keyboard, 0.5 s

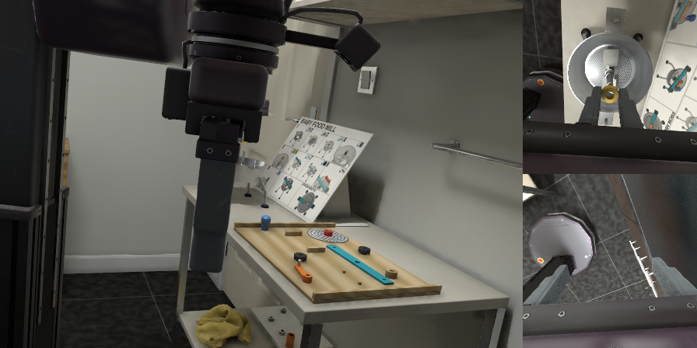R -22 110 357, 0 100 0, 3 0 -100, 110. L -27 166 1441, 1 100 -1, 91 0 42, 22. Base. Camera 360, 2 18 98, 99 -13 0

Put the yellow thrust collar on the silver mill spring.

L> d1 f25 s3 x5
